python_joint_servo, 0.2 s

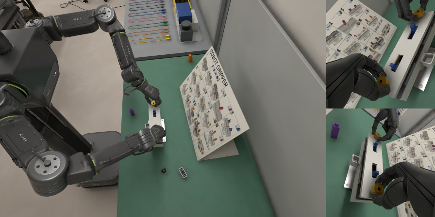R joints 88 51 -111 85 117 -38 -46, 555 -221 124, -1 -3 -100, 45 89 -3, 17, tips 12 26 104, 20 56 105, 5 54 104, -8 34 52, -18 33 48. L joints 93 16 -118 92 52 -45 73, 550 -23 124, -1 1 -100, -90 44 1, 17, tips 14 -25 104, 20 -54 105, 5 -55 105, -8 -33 52, -18 -33 47. Torso joints 798. Base. Camera 614 -592 912, -2 56 -83, 100 -7 -7
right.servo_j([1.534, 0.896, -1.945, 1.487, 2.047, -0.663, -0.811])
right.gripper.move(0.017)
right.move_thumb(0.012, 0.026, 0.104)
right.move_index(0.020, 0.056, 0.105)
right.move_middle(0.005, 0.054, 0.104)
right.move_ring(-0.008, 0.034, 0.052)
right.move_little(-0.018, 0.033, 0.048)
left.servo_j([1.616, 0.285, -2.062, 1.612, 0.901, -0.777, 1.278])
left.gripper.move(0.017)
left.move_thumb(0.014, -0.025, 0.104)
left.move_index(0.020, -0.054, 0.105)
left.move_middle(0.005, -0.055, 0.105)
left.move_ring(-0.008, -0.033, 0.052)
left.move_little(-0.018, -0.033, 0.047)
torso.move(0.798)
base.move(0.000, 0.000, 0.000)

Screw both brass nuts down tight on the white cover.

right.servo_j([1.719, 0.897, -2.225, 1.688, 1.451, -0.397, 0.224])
right.gripper.move(0.002)
right.move_thumb(0.014, 0.039, 0.099)
right.move_index(0.018, 0.047, 0.102)
right.move_middle(0.005, 0.048, 0.102)
right.move_ring(-0.008, 0.034, 0.051)
right.move_little(-0.018, 0.033, 0.046)
left.servo_j([1.670, 0.299, -2.168, 1.516, 1.373, -0.408, 0.500])
left.gripper.move(0.002)
left.move_thumb(0.014, -0.039, 0.099)
left.move_index(0.019, -0.046, 0.102)
left.move_middle(0.004, -0.047, 0.101)
left.move_ring(-0.008, -0.033, 0.051)
torso.move(0.801)
